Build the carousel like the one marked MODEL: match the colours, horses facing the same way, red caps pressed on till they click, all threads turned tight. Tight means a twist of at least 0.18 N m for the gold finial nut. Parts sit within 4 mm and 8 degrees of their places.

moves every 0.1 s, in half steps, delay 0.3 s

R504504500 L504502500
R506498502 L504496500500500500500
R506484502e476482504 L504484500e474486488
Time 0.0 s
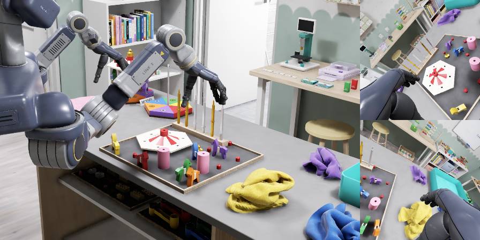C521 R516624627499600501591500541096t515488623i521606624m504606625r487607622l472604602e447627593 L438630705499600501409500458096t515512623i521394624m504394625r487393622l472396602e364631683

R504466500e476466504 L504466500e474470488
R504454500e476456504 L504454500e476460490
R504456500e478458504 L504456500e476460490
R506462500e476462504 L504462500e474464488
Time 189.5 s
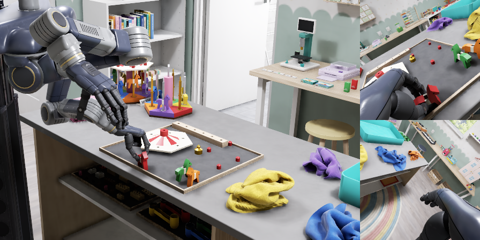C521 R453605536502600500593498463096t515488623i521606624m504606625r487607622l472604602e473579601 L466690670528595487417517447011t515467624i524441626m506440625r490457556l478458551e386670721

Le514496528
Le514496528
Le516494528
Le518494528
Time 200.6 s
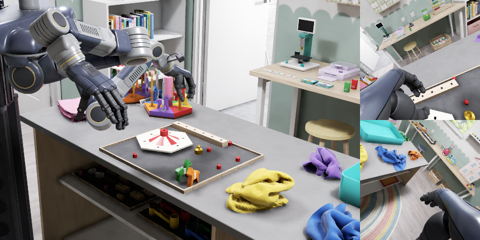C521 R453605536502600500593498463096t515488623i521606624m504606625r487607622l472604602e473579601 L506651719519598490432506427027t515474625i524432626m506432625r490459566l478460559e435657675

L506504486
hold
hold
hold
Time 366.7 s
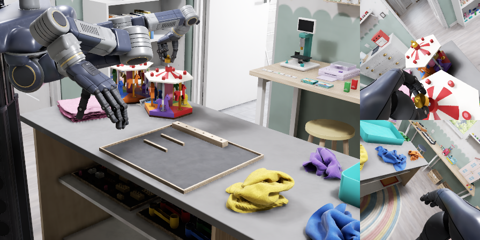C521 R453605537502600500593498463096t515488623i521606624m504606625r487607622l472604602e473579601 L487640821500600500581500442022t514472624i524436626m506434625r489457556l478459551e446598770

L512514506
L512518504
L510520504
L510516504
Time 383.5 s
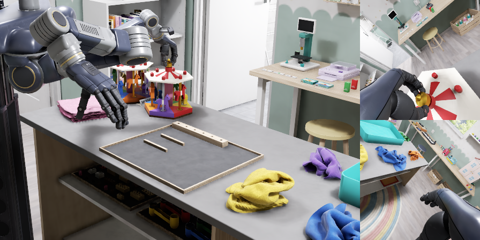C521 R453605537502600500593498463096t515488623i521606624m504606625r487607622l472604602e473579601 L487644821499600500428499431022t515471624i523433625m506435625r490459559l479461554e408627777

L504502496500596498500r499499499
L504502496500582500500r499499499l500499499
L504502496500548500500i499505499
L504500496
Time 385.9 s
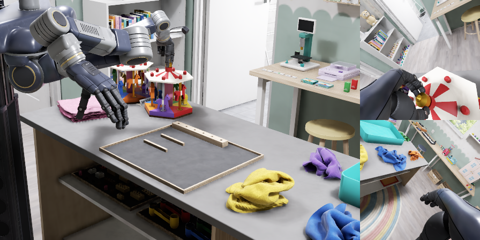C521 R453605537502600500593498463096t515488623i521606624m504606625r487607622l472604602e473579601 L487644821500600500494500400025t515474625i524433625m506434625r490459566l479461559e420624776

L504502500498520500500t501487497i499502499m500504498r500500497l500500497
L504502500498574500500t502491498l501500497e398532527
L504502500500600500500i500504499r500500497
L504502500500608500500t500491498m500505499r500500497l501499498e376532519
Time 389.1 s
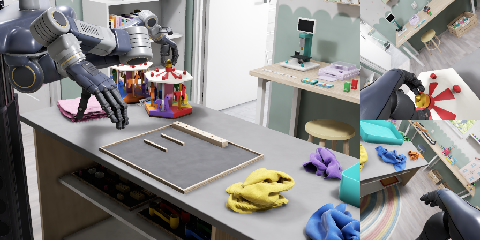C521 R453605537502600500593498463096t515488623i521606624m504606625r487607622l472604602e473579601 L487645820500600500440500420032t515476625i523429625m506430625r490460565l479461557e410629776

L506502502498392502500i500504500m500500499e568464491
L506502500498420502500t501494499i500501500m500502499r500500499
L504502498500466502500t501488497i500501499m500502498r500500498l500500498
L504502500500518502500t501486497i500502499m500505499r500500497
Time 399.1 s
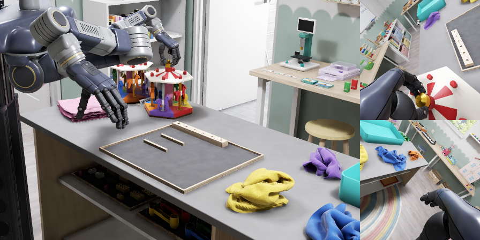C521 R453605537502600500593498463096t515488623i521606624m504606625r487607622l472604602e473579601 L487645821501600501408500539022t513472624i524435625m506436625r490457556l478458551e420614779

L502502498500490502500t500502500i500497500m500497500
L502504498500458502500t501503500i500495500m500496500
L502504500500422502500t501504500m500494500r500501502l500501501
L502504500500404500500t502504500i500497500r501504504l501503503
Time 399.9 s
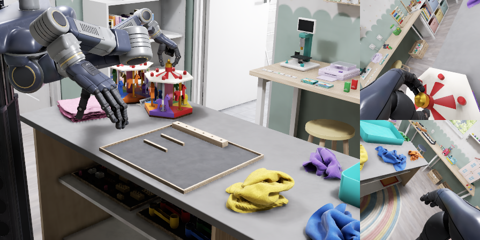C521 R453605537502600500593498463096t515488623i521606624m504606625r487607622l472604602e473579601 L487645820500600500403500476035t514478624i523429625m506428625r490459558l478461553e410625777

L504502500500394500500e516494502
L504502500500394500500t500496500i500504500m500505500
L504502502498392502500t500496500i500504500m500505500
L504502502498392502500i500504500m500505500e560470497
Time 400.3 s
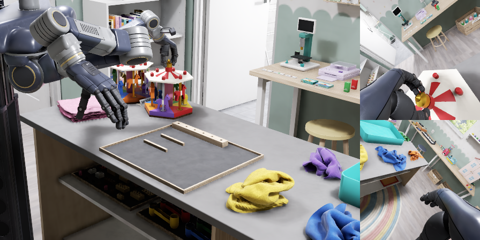C521 R453605537502600500593498463096t515488623i521606624m504606625r487607622l472604602e473579601 L487645820500600500448500414031t515476624i523430625m507431625r490460565l478461559e410629776

L506502502500392502500t500501500i500502500m499500500
L506502500500420502500t500496499m500502499r500500499
L506502498500466500500t502491497i500501499m500502498r500500497l501500498
L504502500498518500500t502488497i499503499m500505498
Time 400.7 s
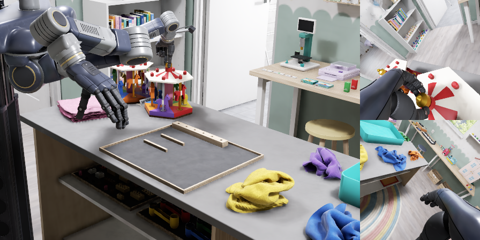C521 R453605537502600500593498463096t515488623i521606624m504606625r487607622l472604602e473579601 L487645821500600500527500404024t515474625i524434625m507435626r490460566l478461560e426624774

L502502502498562502500t502493498i499502499m500504498r500500497l501499497e410528527
L504500502500586500500t501494499i499503499m500504499r500500497l501500497
L504502500500594500500t500492498i500504499r500500497
L506502500500594500500t499491498r500500497l500500498e392528513
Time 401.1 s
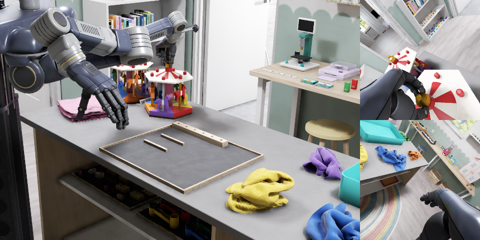C521 R453605537502600500593498463096t515488623i521606624m504606625r487607622l472604602e473579601 L487645820500600499538500407022t516472624i523434625m506435625r490460564l479461558e434621772

L506502498500594500500t499494499i500503500r500500497l500500498
L506502498500594500500l500500498
L506502498500592500500r500499498l500499498
L504502496500592500500i500504499e442502503
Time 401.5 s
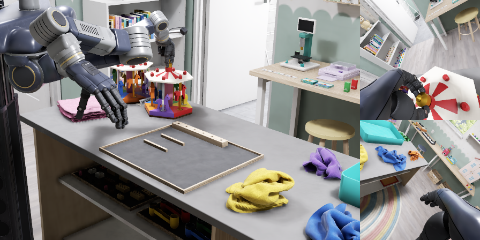C521 R453605537502600500593498463096t515488623i521606624m504606625r487607622l472604602e473579601 L487645821499600500468500405022t516472624i524434625m506436625r490460560l479461555e417627776

L504502496498594500500
L504502496498594500500t501493499r499499499l500499499
L504502496500594500500t501492498r499499498
L504502496500594500500t501491498i499505499m500505499l500499499
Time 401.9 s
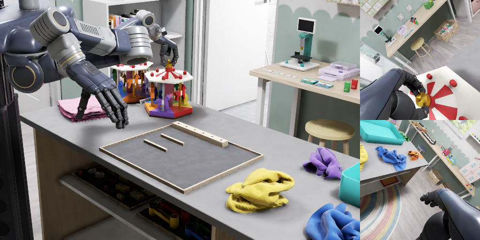C521 R453605537502600500593498463096t515488623i521606624m504606625r487607622l472604602e473579601 L487645821499600501414500449022t515472624i524433625m506435625r490459558l479460553e407628776

L504502496498594500500t501491497m500505498r500499499l500499499
L504502496498570500500
L504502496500532500500
hold
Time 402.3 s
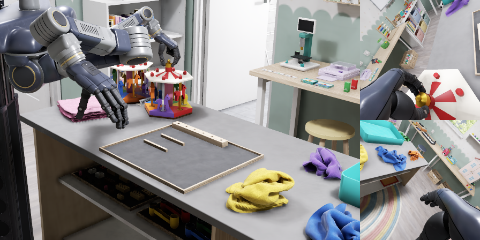C521 R453605537502600500593498463096t515488623i521606624m504606625r487607622l472604602e473579601 L487645821500600501402500518022t515471624i524434625m506435625r490458556l478459552e413621779

Lt502489498
Lt502490498
L502502496498496502500t501495499i500502499m500502499
L502502496498492502500t500501500i500499500m500499500
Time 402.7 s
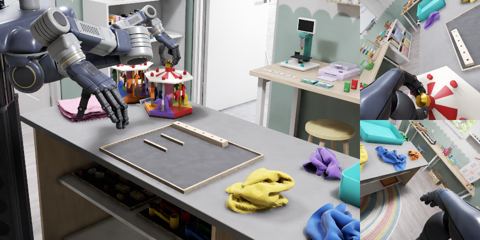C521 R453605537502600500593498463096t515488623i521606624m504606625r487607622l472604602e473579601 L487645821501600501408501540022t514472624i523435625m506436625r490458556l478458551e420615779

L502502496498492502500t500502500i500498500m500498500
Lt501503500i500497500m500497500
L504504500500472504500t501503500i500496500m500497500e444522503
L504504502500434504500t501503500i500496500m500497500
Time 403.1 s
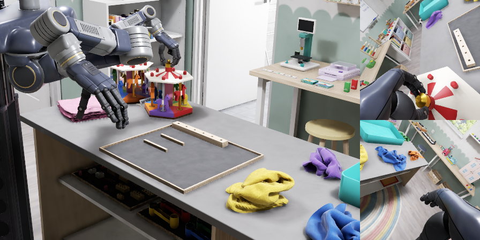C521 R453605537502600500593498463096t515488623i521606624m504606625r487607622l472604602e473579601 L487645820502600501407501536024t514474624i524434625m506435625r490458556l478458551e419616779

L502504500500410502500
L502502500500400500500i500498500m500497500r500501504l500500502
L504502498500398498500m500497500l501502505e456550482
L506502498500396498500i500499500r500501503l500501503
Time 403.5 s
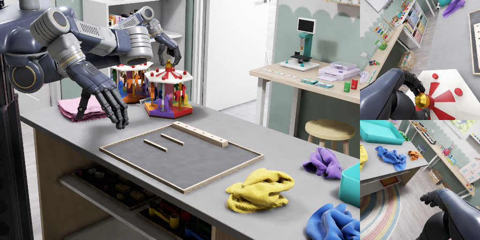C521 R453605537502600500593498463096t515488623i521606624m504606625r487607622l472604602e473579601 L487645820499600501400499503032t514477624i524430625m506431625r490458556l478458551e413620779

L506502500500394500500t500495500i500504500m500505500r500501507l501502507
L506502500498392500500m500505500
L506502500498392500500i500504500r500501505
L504502502500392502500t500496500i500504500m500501500e544480500
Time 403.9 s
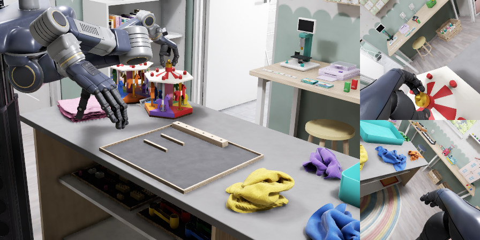C521 R453605537502600500593498463096t515488623i521606624m504606625r487607622l472604602e473579601 L487645820500600501427500431035t515478624i524428625m506428625r490459560l478459555e408630775

L504502502500392502500i500504500m500499500
L504502502498392502500t501501500i500504500
L504502500498410502500t501497500i500501500m500501500
L506500498500452502500t501493498i499502499m500504499r500500498l500500498
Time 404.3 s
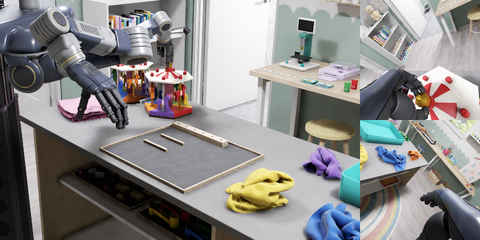C521 R453605537502600500593498463096t515488623i521606624m504606625r487607622l472604602e473579601 L487645821500600500501500400026t514474624i524433625m506433625r490460566l479461560e421628774

L506502500500502502500t501489498i499503499m500506499r500500497
L504502502500550500500t501494498i499502499m500502499l501500497e422524527
L502502502500582500500i500503499m500501499r500500497
L504502500500592500500t501493498i500504499m500501499r500500497l501500497
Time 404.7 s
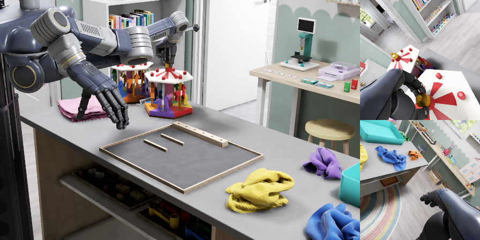C521 R453605537501600500593498463096t515488623i521606624m504606625r487607622l472604602e473579601 L487645820500600500550500413023t514473624i524434625m506434625r490460565l479461559e437621771

L506502500500594500500t500491498m500502500e394532515
L506502498500596500500t500491498i499505499r500500497l500500498
L506502498500594500500t500490498r500500497l500500498
L506502498500594500500t499495499i499504499m500501500l500500498
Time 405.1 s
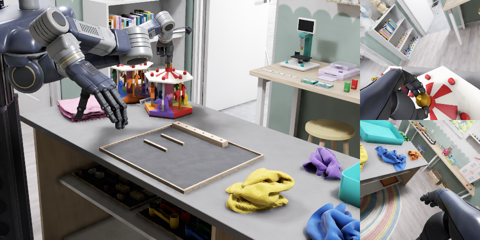C521 R453605537502600500593498463096t515488623i521606624m504606625r487607622l472604602e473579601 L487645821500600500492500400023t515472624i524434625m506435624r490460561l479461556e423627774

L504502498500594500500m500501499r500499498l500499498e438502503
L504502496498594500500i500505499l500499498
L504502498498594500500t498494499m500504499
L502502500500594500500t498492498m500505498r499499499l500499499
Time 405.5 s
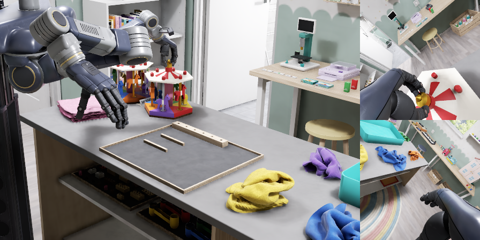C521 R453605537502600500593498463096t515488623i521606624m504606625r487607622l472604602e473579601 L487645821499600501428500431023t516472624i523433625m506435625r490460558l479460553e411630775

L502504502500594500500t497491497l500499499
L502504504500594500500t496491497r500499499
L504502502500578500500t494491497r500499499
L504502502500542500500t492492498
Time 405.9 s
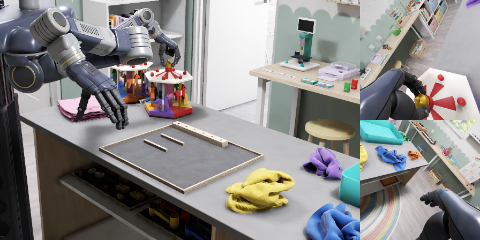C521 R453605537502600500593498463096t515488623i521606624m504606625r487607622l472604602e473579601 L487645820499600501400499495022t518472624i523436625m506434625r490459557l478459552e411626777

L504502500498514500500t495493498i500502499r500499499
Lt497492498
Lt498493498m500504499
L506502502500496502500t499496499i500501500m500503499
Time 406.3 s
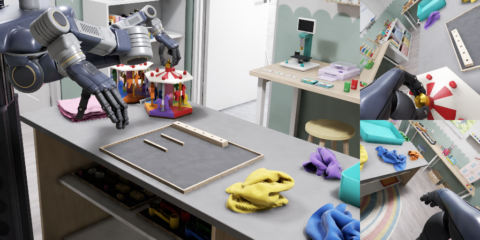C521 R453605537502600500593498463096t515488623i521606624m504606625r487607622l472604602e473579601 L487645820501600501408500539022t514472624i524436625m506434625r490458556l478458551e421616779

L506502502500488502500t500499500i500500501m500501500
L504502502500484500500t500501500i500498500m500499500
L504502502500488500500t500502500i500497500m500497500
L504504502500494500500t500503500i500496500m500496500
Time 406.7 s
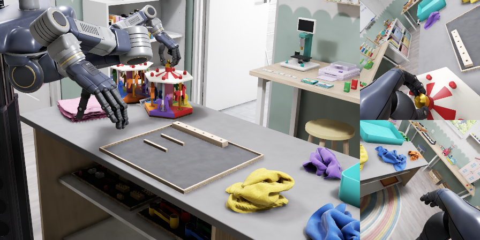C521 R453605537502600500593498463096t515488623i521606624m504606625r487607622l472604602e473579601 L487645820500600500407500538023t514473624i524436625m506434625r490458556l478458551e421615779

L504504500500494500500t500503500i500496500m500496500e458508508
L504502500500480500500i500496500m500498500r500501502l500501501e448518505
L502500500500446502500t501502500i500497500m500499500l501502503
L502502500500416502500t501502500i500497500m500499500r500502506l501502505
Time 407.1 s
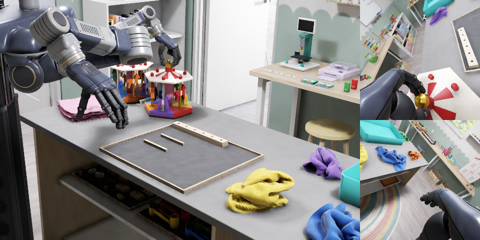C521 R453605537502600500593498463096t515488623i521606624m504606625r487607622l472604602e473579601 L487645820500600501405500530029t514475624i524433625m506430625r490458556l478458551e419618778

L504502500500406500500r500501504l500501503
L506502500500404498500t501496500i500504500m500504500r500501507l500501506
L506502500500404500500i500504500
L504502500500420500500e478512496
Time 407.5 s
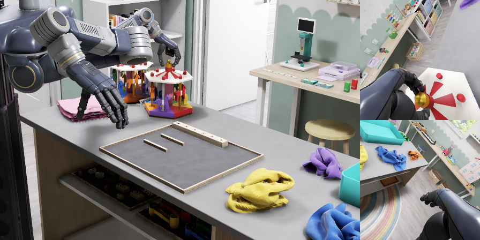C521 R453605537502600500593498463096t515488623i521606624m504606625r487607622l472604602e473579601 L487645820499600501401499484034t514478624i524429625m506428625r490459560l479461555e411625778

L504500500500458498500t500497500i500504500m500504500
L504502500500488500500t500497500m500504500
Lt500502500i500504500m500504500
Lt500497500i499501500m500501500
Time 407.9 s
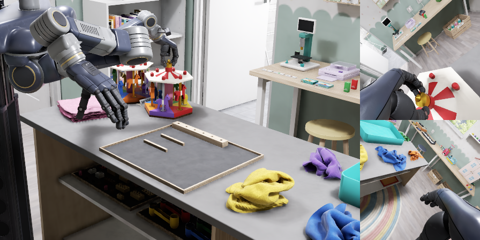C521 R453605537502600500593498463096t515488623i521606624m504606625r487607622l472604602e473579601 L487645820500600501430501429026t515474624i524432625m506432625r490460565l478461559e409630776

L504502498498500500500t502483495i499507498m500507497r500500498l500499498
L504502498t503470489i498513495m499513494r500500497l501500497
Lt504466486i498517494m499517492l501499497
Lr500500497l501499497
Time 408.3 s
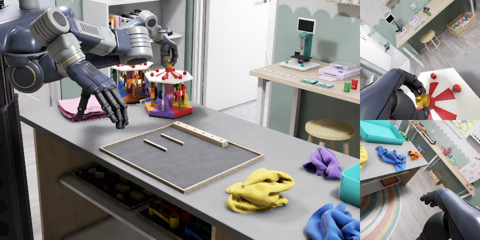C521 R453605537502600500593498463096t515488623i521606624m504606625r487607622l472604602e473579601 L487645821500600501431500427024t515474624i524434625m506434625r490460565l478461560e409630776

Li497517494r500500497
L504502500500506500500m499517493l500500498
L504502500500522500500t504473489i497515495m500514494r500500497l500500498
L504502500500534500500t504477492i498512496m500511495l500500498
L504502498500536500500m500511496r500499497l500499498
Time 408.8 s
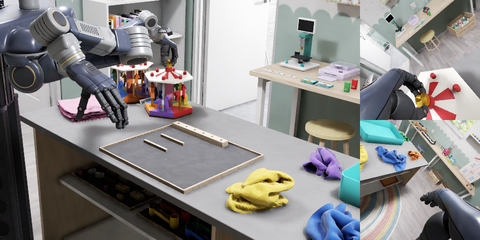C521 R453605537502600500593498463096t515488623i521606624m504606625r487607622l472604602e473579601 L487645820500600500431500427020t514471624i524435625m506435625r490460561l479460555e409630776

L504502498500538500500t501474490i499515495m500512495l500499498
L506502496500540500500t500471488i498517494m500513494
L506502494500538500500t499467486i498519493m500514493r499499499l500499499
L506502494500538500500m500514494l500499499e474490506
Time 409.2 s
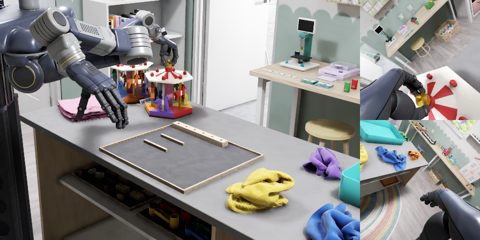C521 R453605537502600500593498463096t515488623i521606624m504606625r487607622l472604602e473579601 L487645821500600500417500444020t518471624i523434625m506436624r491460558l479460553e408629776

L504502494500540502500t498468486i498520493r499499499
L502502496500540502500r500499499
L502502496498534500500
L500502496498518500500
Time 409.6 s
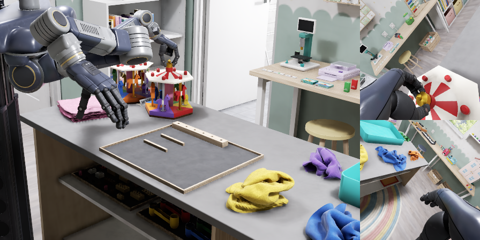C521 R453605537502600500593498463096t515488623i521606624m504606625r487607622l472604602e473579601 L487645821500600501405501469019t519470624i523434625m506437624r490459557l478458551e408627777

Lt496469487r500499500
hold
L500502498500502502500
L500502498
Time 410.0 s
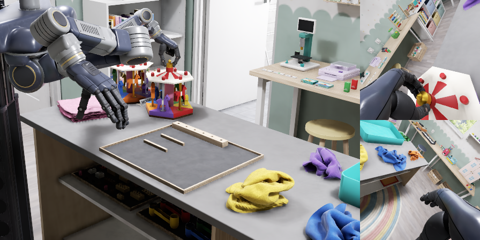C521 R453605537502600500593498463096t515488623i521606624m504606625r487607622l472604602e473579601 L488645821501600501400501491019t519469623i523433625m506438625r490458556l478458551e410625777

Lt495470487
hold
hold
L504502492498492502500t496480493i499514496m500509496
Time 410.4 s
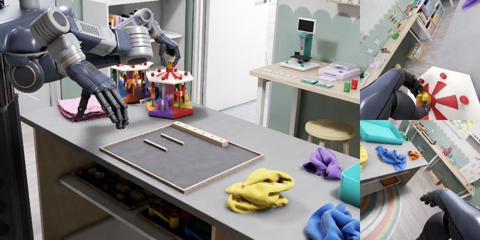C521 R453605537502600500593498463096t515488623i521606624m504606625r487607622l472604602e473579601 L488645820501600501400501491019t519469624i523433625m506437625r490457556l478458551e410625777

L506502488498484502500t499495499i500504499m500502499
L506502488500488502500t501501500i500499500m500499500
L504504492500494502500t502502500i500497500m500498500
L502502496498496502500t502503500i499497500m500498500
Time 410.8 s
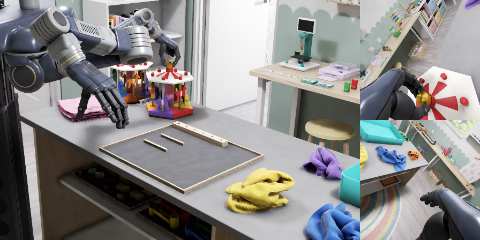C521 R453605537502600499593498463096t515488623i521606624m504606625r487607622l472604602e473579601 L488645820501600501401501487020t517470624i523433625m506437625r490457556l478458551e410625777

L502502498498490502500t501506500i500495500m500495500r500500501l500500501
L504504498500462502500t499507500i500495500m500494499r500503503l501502503
L504504498500434500500t497497501i501505500m501500500r500503510l501503509
L504502500500422500500t497496501i501505500m501500500e466516496
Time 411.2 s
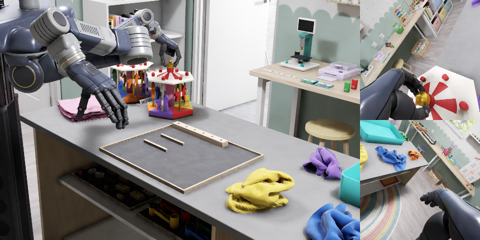C521 R453605537502600500593498463096t515488623i521606624m504606625r487607622l472604602e473579601 L488645819500600500402500481026t518472624i522429625m506433626r490457556l478458551e410626777

L504502502500426500500i501505500m500499501l500501505
L504500502500454500500t499495500i500503500m500498500
L504502500500484500500t500494500i500501500
Lt501488496i499506498m500507498r500500499l500500499
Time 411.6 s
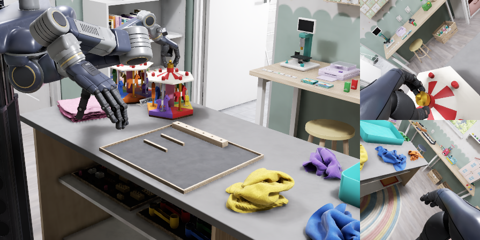C521 R453605537502600500593498463096t515488623i521606624m504606625r487607622l472604602e473579601 L488645819500600500422500437027t515473625i524431626m507431625r490460565l479461559e408629776

Lt502479492i499511496m500512496r500500497l501500497
Lt503474490i498515496m499513496
Lt503473489i498516495r500500497l501499497
Lt503472489m500509497r500500497l501499497
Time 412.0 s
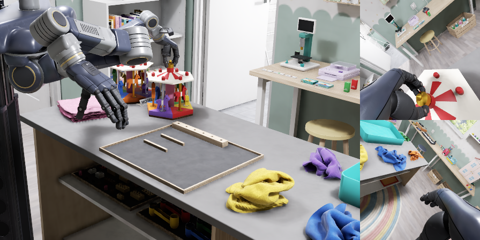C521 R453605537502600500593498463096t515488623i521606624m504606625r487607622l472604602e473579601 L488645819500600500431500427023t515470625i524431625m506432625r490460566l478461559e410629776

Lt504469486i497518494m500510496
Lt504467485i497519494m500511496r500500497l500500498
L504502500500504500500r500500497l500500498
L504502500500516500500l500500498
L504502500500530500500
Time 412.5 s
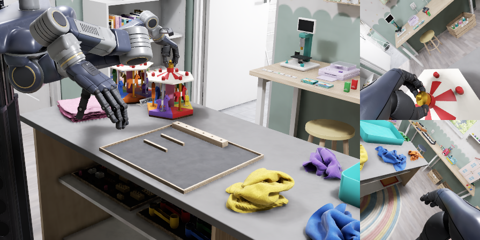C521 R453605537502600500593498463096t515488623i521606624m504606625r487607622l472604602e473579601 L488645819500600500431500427020t515469624i524432625m506436624r490460561l479460555e409630776

L506502500500538500500r500499498l500499499
L506502500498540500500
L506502498498540500500t499468485i497520493l500499499
L506502496500536500500t496468485m501509496r499499499l500499499
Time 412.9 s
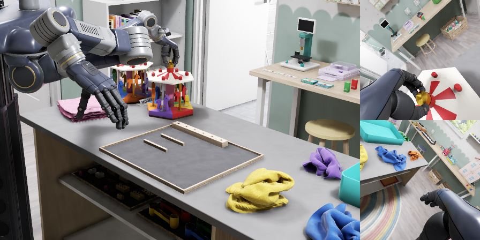C521 R453605537502600500593498463096t515488623i521606624m504606625r487607622l472604602e473579601 L488645819500600501423500436020t517468624i524432625m505436624r490460558l479460553e408630776

L508500496500522500500
Lt493468485i498521493r500498499
hold
Lt492469486i498522493r500498499
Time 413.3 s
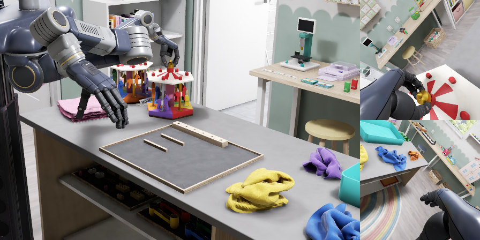C521 R453605537502600499593498463096t515488623i521606624m504606625r487607622l472604602e473579601 L488645820500600501408500460019t522468624i523431625m504438624r490459557l479459551e408629776

Lt495475490i498518495m501507497
Lt497490497i499507499m501503499r499500500
L506502494498498502500t500501500i500499500m500499500r500501500
Lt500502500i500498500m500498500
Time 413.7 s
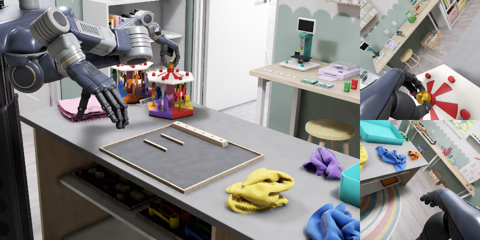C521 R453605537502600500593498463096t515488623i521606624m504606625r487607622l472604602e473579601 L488645820500600501407500462019t521468624i524431625m504437624r490457556l478458551e408628776

L504502494500498500500t500503500i500497500m500497500
L504502494500500500500t500504500i500496500m500496500
Lt497509500i500495499m501492500r500501504l500501501
Lt495508501i500498500m502492501l500502505
